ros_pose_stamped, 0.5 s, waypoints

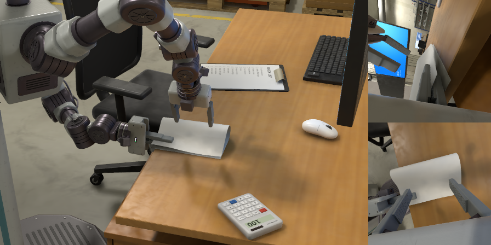R 427 -318 89, 27 27 -92, 70 -71 0, 90. L 378 -292 14, 70 -71 -5, -3 3 -100, 2. Camera -318 -1573 913, 43 76 -50, 87 -49 0
right_pose: {position: {x: 0.4267, y: -0.3180, z: 0.0895}, orientation: {x: -0.907, y: -0.372, z: -0.182, w: 0.075}}
right_gripper: {position: 0.0900}
left_pose: {position: {x: 0.3776, y: -0.2915, z: 0.0138}, orientation: {x: -0.276, y: 0.669, z: -0.638, w: 0.263}}
left_gripper: {position: 0.0015}

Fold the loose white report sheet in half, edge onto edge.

right_pose: {position: {x: 0.4753, y: -0.2589, z: 0.0518}, orientation: {x: -0.915, y: -0.379, z: -0.128, w: 0.056}}
left_pose: {position: {x: 0.3788, y: -0.2904, z: 0.0121}, orientation: {x: -0.276, y: 0.669, z: -0.638, w: 0.263}}
left_gripper: {position: 0.0000}
